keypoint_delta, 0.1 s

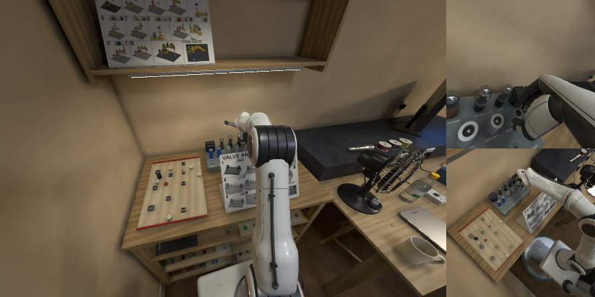R 150 594 837, -4 99 12, 51 -8 85, 23, tips 22 43 176, 34 89 178, 9 86 178, -14 61 79, -31 60 72. Base. Camera 1545, 0 61 79, 100 0 0

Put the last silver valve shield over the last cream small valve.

R500503500507499513492501487t504531489i497484494m499485494r500500500l501499501 B500500500
